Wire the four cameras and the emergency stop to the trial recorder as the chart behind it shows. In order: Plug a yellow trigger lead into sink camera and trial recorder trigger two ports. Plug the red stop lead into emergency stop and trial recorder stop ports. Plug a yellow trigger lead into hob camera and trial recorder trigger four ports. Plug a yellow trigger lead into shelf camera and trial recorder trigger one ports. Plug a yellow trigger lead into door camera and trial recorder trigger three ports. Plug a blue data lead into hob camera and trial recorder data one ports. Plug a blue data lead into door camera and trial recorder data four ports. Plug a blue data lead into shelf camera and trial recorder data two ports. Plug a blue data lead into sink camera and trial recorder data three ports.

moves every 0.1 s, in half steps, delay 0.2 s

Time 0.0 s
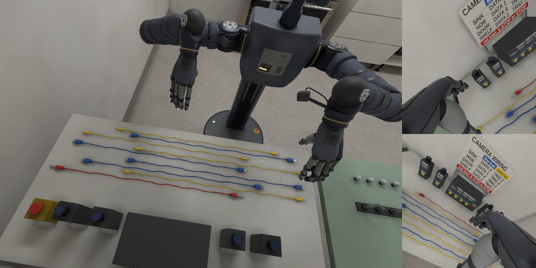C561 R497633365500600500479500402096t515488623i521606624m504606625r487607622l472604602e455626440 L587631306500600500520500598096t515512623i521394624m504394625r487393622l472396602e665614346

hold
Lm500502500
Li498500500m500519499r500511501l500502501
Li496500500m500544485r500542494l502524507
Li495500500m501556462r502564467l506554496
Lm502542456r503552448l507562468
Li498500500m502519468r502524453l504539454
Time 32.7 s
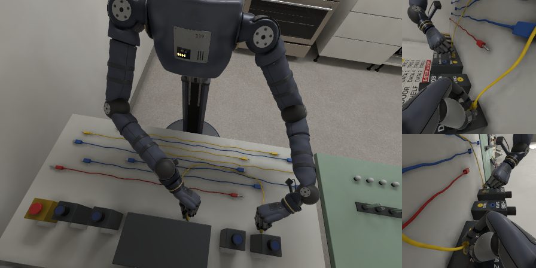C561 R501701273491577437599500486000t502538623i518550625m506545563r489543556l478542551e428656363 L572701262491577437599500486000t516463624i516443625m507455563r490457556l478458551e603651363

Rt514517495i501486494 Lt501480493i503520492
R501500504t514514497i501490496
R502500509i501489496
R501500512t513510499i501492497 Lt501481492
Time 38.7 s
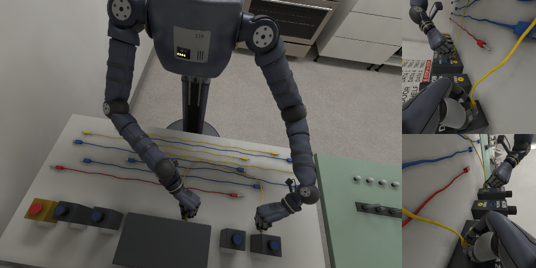C561 R500702272491576436599500485000t508533625i518552626m506545563r490543556l478542551e428655362 L572701262491577436599500486000t519463624i516442626m507455563r490457556l478458551e603651363

Rt500498500i500502500
R502502499t500497500i500503500 Lt498490497i502512496
Rt500497500i500504500 Lt498488496i502514495
R501502502501500502500t504494499i498510500m500499505r500500503l501498502 Lt499486495i503516494
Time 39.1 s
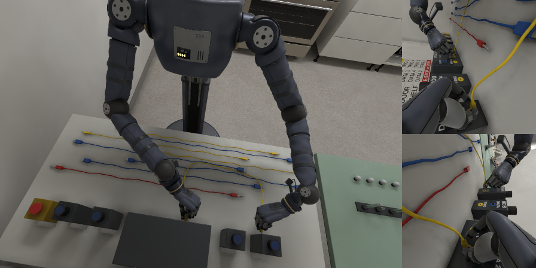C561 R501702272491576436599500486004t508530626i518554626m506545563r490543556l478542551e428655362 L573701262491577436599500486000t519463624i516442626m507455563r490457556l478458551e603651363

R498502501504500515500t506497499m500500506r500499504l500499503 Lt499484494i503518493
R498500501504500528500t506501499i499506499m500499507r500498507l501498506 Lt500482493i504520492
R500500500505500532500i499502499m500500504r500499504l500499504 Lt500481493
R498502501505500529500t502503500r500501503 Li503521491
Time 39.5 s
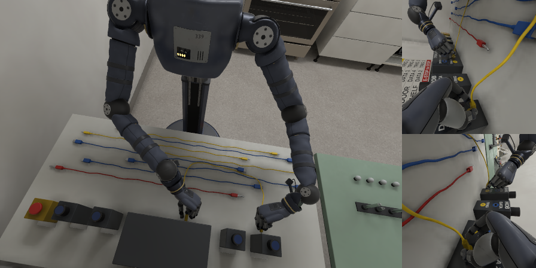C561 R500702272485576437599507486012t512526625i516563626m506544568r490542559l478541553e429654361 L573701262491577436599500486000t518463624i516443625m507455563r490457556l478458551e603651363

R498500501502500519500t501502500i499500500m500500502r500500502l500500502 Lt501487496i496515494
Rm500500502r500500502 Lt505493498i496509496
Rm500500502 Lt506489497i501510497
Rm500500502r500500502l501500501 Lt505486495i502512496
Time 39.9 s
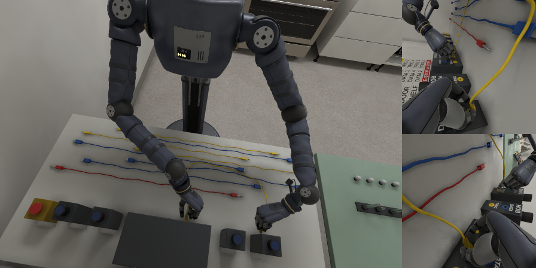C561 R500702272472574438596524486009t514529625i515564625m506544571r490542563l478539557e433652358 L573701262491577437599500486000t513464624i516444625m507455563r490457556l478458551e603651363

Rr500499501 Lt502490497i501508498
Rt500506500i500496500r500499502l500500501
Rm500500501r500499501 Li501509497
Rt500506500i500495500
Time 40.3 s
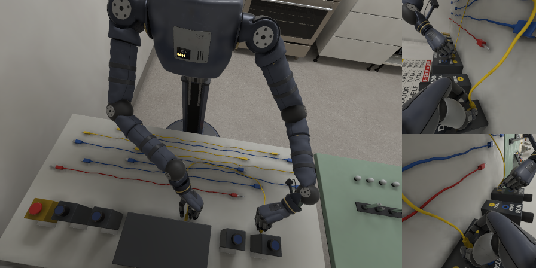C561 R500702272472574438596524486007t515531625i515563625m507544574r490541566l479539559e433652358 L573701261491577436599500486000t517463624i516442626m507455563r490457556l478458551e603651363

Rt501505500i501495500 Lt500491497i502510496
Ri500495500
Rt501504499i501496499
Rt501511496i502491496m500500498r500500498l501500498
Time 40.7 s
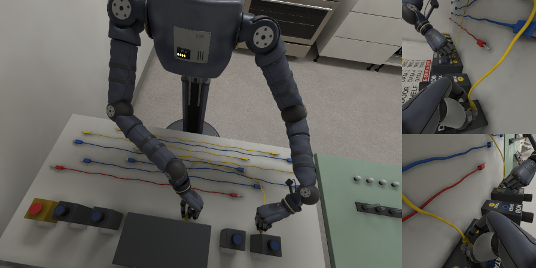C561 R500702272472574438596524486001t515536625i516559626m507544574r490540566l478539559e433652358 L573701261491577436599500486000t517464624i516442626m507455563r490457556l478458551e603651363

Rt502517493i503485493m500500497r500500497
Rt502518493i503484494l501501497
Ri502484494m500500497r500500497
Rm500500497r500500497l500500498
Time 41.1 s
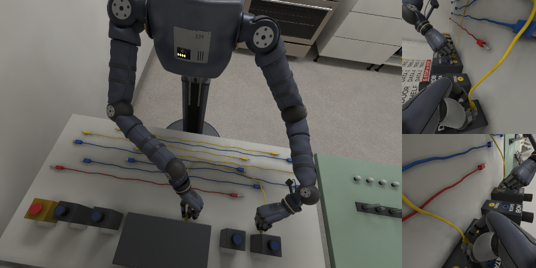C561 R500702272472574438596524486000t515537624i516558625m507544572r490540564l479540557e433652357 L573701261491577436599500486000t517464624i516442625m507455563r490457556l478458551e603651363

Rm500500497r500500497l500500498
Rm500500497r500500497l500500498
R500500500500500497500
R500498500500500490500m500500497r500501497l500501498
